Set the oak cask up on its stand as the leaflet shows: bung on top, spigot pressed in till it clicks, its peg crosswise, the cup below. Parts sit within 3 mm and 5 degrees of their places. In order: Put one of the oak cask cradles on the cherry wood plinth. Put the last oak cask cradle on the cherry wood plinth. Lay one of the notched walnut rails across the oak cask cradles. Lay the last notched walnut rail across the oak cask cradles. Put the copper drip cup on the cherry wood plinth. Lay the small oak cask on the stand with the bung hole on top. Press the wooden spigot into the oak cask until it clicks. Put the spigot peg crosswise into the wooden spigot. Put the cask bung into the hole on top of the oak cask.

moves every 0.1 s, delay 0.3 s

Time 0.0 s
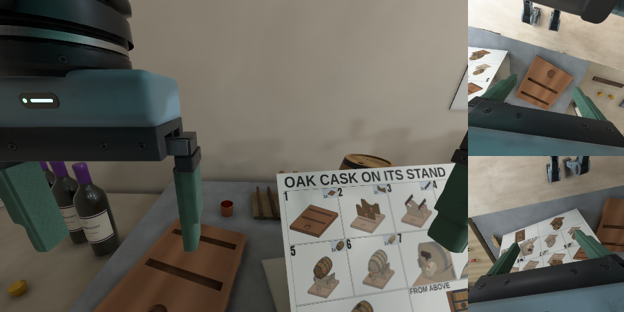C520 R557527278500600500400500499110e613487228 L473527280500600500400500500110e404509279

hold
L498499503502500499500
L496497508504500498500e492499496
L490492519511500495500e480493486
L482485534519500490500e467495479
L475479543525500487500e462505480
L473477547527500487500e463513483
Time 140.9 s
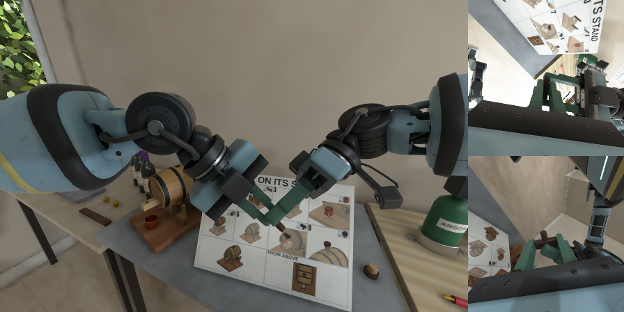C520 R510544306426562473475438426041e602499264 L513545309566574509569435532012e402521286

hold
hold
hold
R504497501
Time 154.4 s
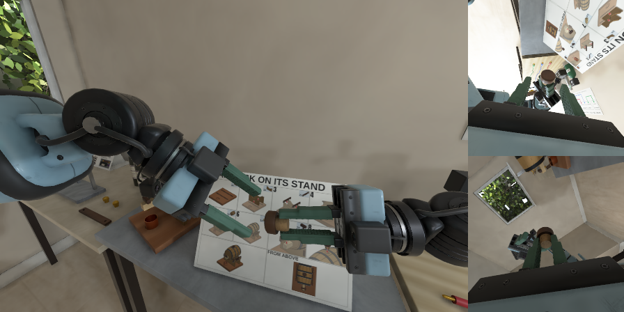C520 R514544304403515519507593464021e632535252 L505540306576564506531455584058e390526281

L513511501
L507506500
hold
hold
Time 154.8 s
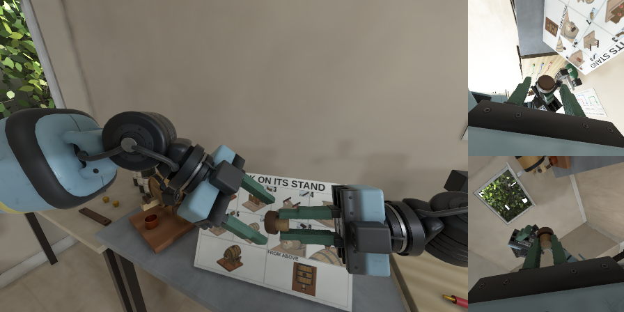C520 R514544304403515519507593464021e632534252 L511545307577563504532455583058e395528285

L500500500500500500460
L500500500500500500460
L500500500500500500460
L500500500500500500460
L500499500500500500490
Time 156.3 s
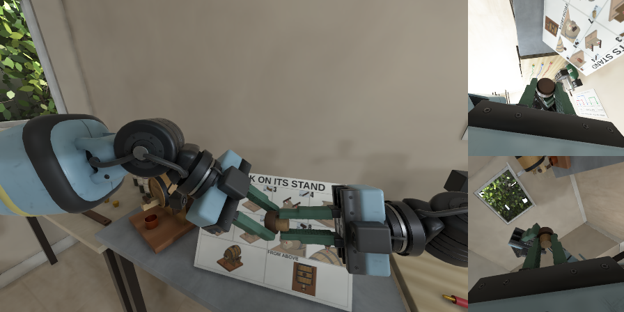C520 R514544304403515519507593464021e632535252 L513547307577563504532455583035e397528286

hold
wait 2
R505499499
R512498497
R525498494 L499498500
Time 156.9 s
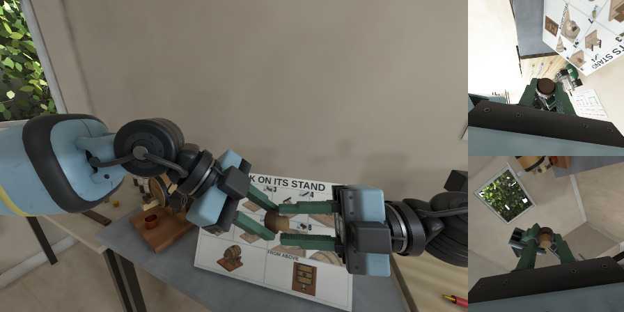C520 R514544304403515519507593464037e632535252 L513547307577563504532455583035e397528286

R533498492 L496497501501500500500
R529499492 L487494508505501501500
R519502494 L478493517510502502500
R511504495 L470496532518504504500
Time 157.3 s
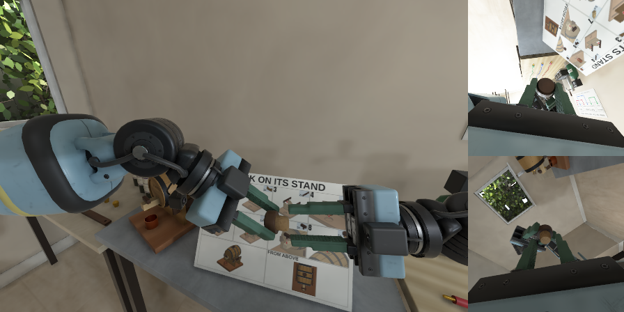C520 R519543302403514520507593464037e635536246 L513547307577563504532455583035e397528286

R509504496 L468501543524505506500
R510504496 L468502548526505508500e489503494
R511505495 L468502550527505509500e490501494
R511505495 L467502550527506511500
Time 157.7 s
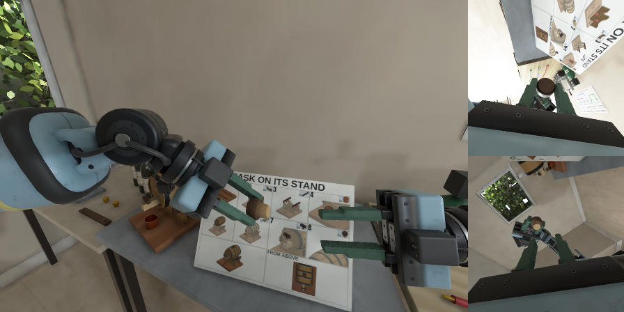C520 R529543300403514519506593464037e639540237 L504545315575565512537444574035e392529284

R511505495 L467503549526506512500
R511505496 L467503549526505513500
R511504496 L467503549525505514500
R511505495 L466503550525505516500
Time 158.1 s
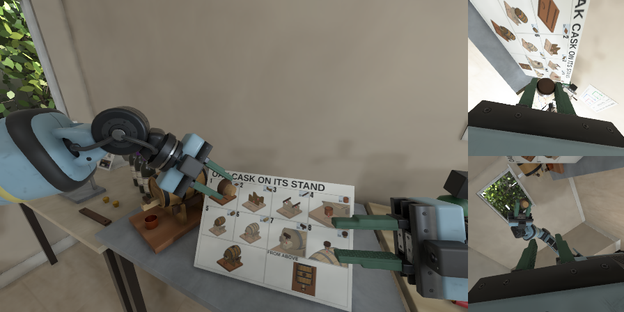C520 R533546298403514519506593464037e641543232 L490546336568566531551426545035e387531281

R510505495 L467502549524505517500e501502501
R510505495 L467501549523505517500e504499503
R511504496 L466501549522505518500
R512505496 L466501549522504520500
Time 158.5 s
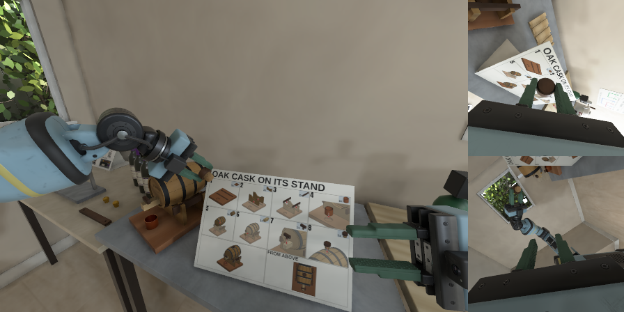C520 R538548296403514519506593464037e642546227 L476548357558565550569429512035e386533281

R512505495 L466501549521504521500
R514506493 L467500548520504521500
R517507492 L467501549519503522500
R515507494 L468504548517502522500
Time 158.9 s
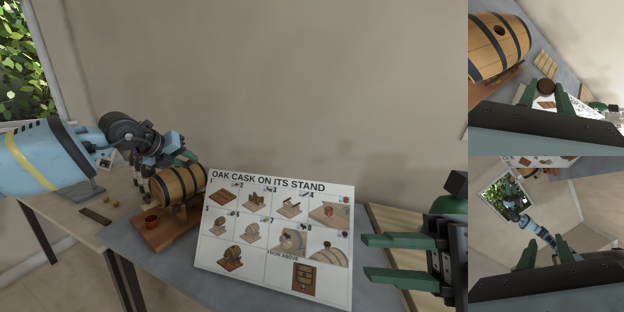C520 R543550294403514519506593464037e643549222 L461549379545560566586451486035e388534283

R511505496500500499500 L469507544516502522500
R505503498 L480513528510501514500
L492516512505500506500
R500500499 L499511503
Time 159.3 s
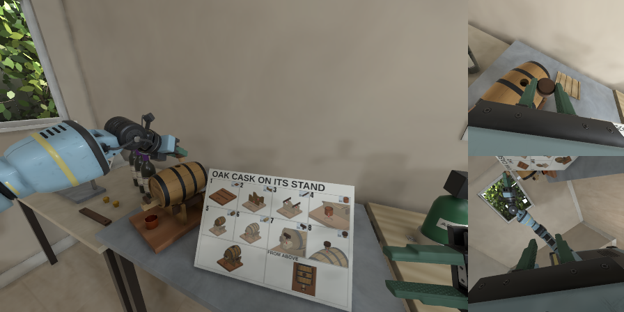C520 R549552291403514519506593464037e643554215 L446550399531553579595487472035e395536287

hold
L501500500
hold
hold
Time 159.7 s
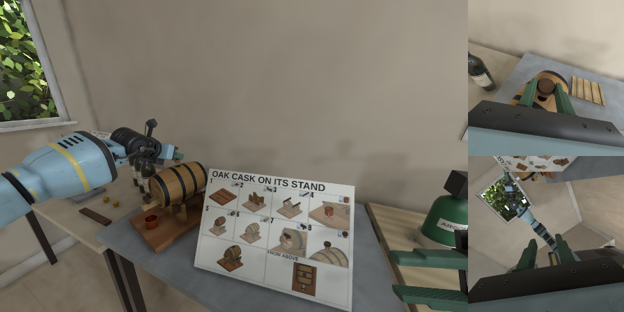C520 R551553290403515519507593464037e643554213 L441556406525549583595503470035e398539289

hold
L500506500497500501500
L500512499494500501500
L500512499
L500508500
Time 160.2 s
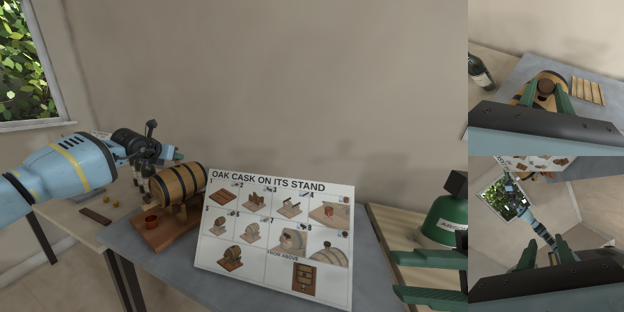C520 R551553290403515519507593464037e643554213 L441556407525550583595502470035e398539289

L500506500e500499501
L500505500
L500503500
hold
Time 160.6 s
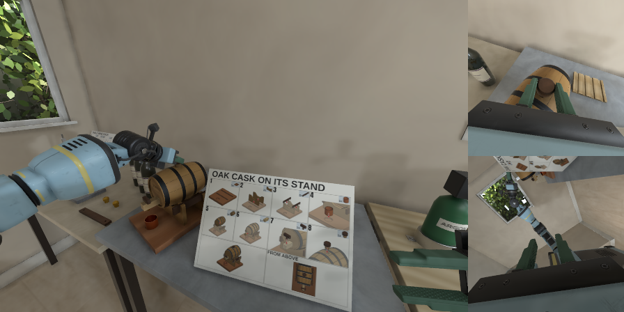C520 R551553290403515519507593464037e643554213 L441560406524554581595502470035e399540290

hold
hold
L500502500499500499500
L499505500497500498500
L499506500497500496500
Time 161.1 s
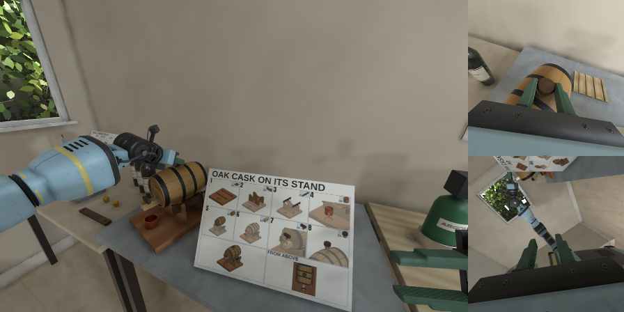C520 R551553290403515519507593464037e643554213 L441561406524554581595502470035e399540290

L500505500497500496500
L500503500
hold
hold
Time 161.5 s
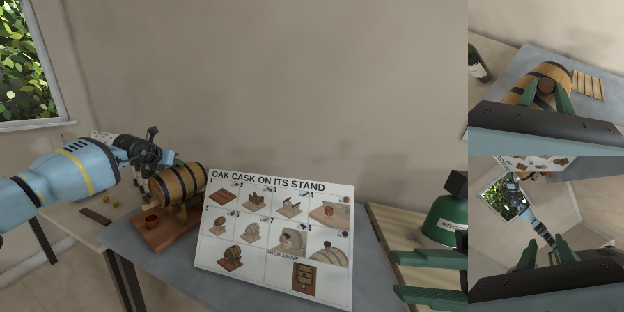C520 R551553290403515519507593464037e643554213 L441563406526556579595498470035e399541290

L500502500499500500519
hold
hold
hold
hold
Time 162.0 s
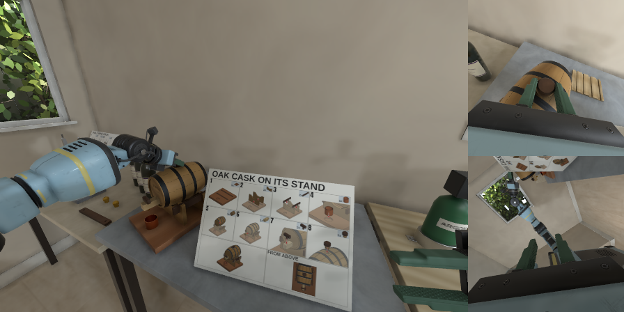C520 R551553290403515519507593464037e643554213 L441564406527556578595496470038e400541290

hold
L499497496
L497493490
L493484481
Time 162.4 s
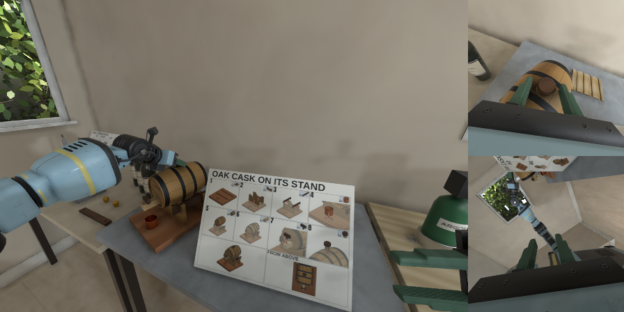C520 R551553290403515519507593464037e643554213 L441564406527557578595495470054e400541290

L490476474
L490467472
L492464474
L495470481
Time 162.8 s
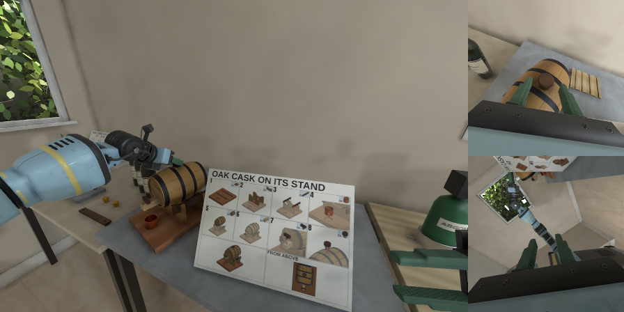C520 R551553290403515519507593464037e643554213 L438559400527557578595496470054e395539287

L497481488
L498491495
hold
hold
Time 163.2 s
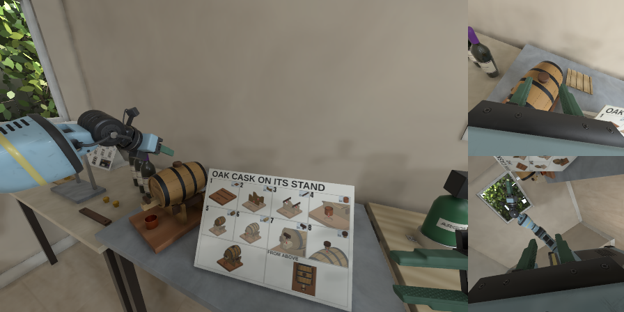C520 R551553290403515519507593464037e643554213 L435545391527556578595496471054e386533281

hold
hold
hold
hold
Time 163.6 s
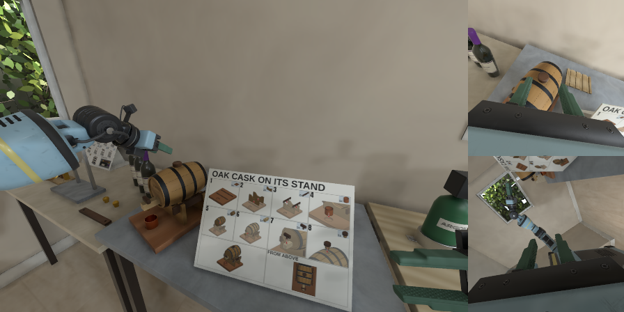C520 R551553290403515519507593464037e643554213 L435544390527557578595496470054e385532280

hold
hold
hold
hold
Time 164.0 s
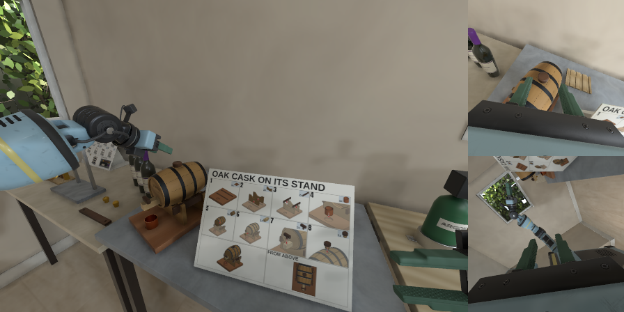C520 R551553290403515519507593464037e643554213 L435544390527557578595496470054e385532280

hold
hold
hold
hold
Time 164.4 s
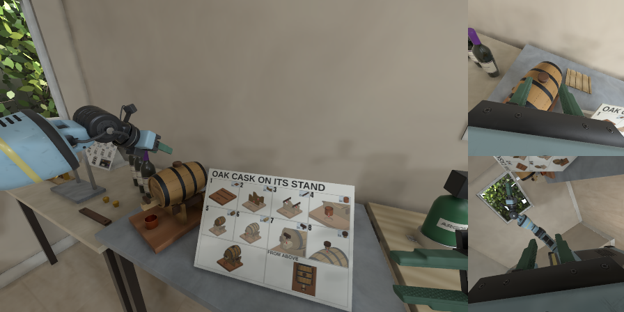C520 R551553290403515519507593464037e643554213 L435544390527557578595496470054e385532280

done
